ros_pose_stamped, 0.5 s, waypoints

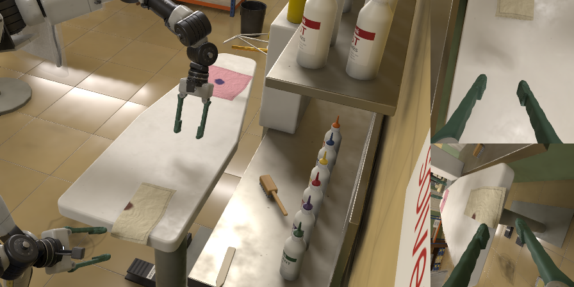R 593 -84 15, 29 80 -53, 47 -60 -65, 52. L 632 376 85, 0 -38 -93, -100 0 0, 60. Camera 1134 -771 991, -27 75 -61, 93 37 5
right_pose: {position: {x: 0.5926, y: -0.0844, z: 0.0152}, orientation: {x: -0.862, y: -0.153, z: -0.243, w: 0.418}}
right_gripper: {position: 0.0518}
left_pose: {position: {x: 0.6319, y: 0.3763, z: 0.0850}, orientation: {x: 0.694, y: -0.694, z: 0.136, w: 0.134}}
left_gripper: {position: 0.0597}

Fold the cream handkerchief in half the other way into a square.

right_pose: {position: {x: 0.6240, y: -0.0693, z: -0.0001}, orientation: {x: -0.825, y: 0.109, z: -0.184, w: 0.524}}
right_gripper: {position: 0.0598}
left_pose: {position: {x: 0.6319, y: 0.3763, z: 0.0849}, orientation: {x: 0.695, y: -0.694, z: 0.136, w: 0.134}}
